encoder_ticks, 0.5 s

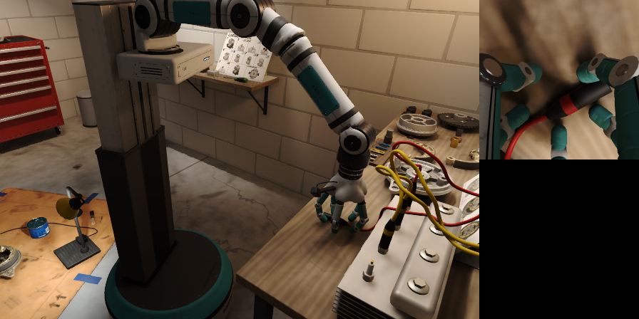R joints 19 80 54 0 47 -95, 698 -221 19, 0 0 -100, 25 97 0, 64, tips 0 -40 147, 38 -12 147, 24 32 147, -24 32 147, -38 -13 146. Torso joints 891. Base. Camera 628 -977 586, -25 84 -48, 96 29 2
2266,2956,2660,2048,2578,972,64,0,-40,147,38,-12,147,24,32,147,-24,32,147,-38,-13,146,891,0,0,2048

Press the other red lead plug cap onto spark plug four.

2267,2958,2658,2048,2577,972,55,0,-35,147,33,-10,147,21,28,147,-21,28,147,-34,-11,146,891,0,0,2048
